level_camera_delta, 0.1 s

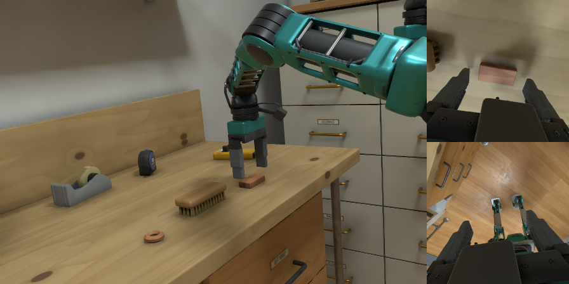R 432 111 906, 0 100 0, 99 0 13, 94. L 61 285 1006, 0 100 -1, 61 0 79, 94. Camera 327, -2 20 98, 99 11 0

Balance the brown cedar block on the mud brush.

R500500500 L501515499
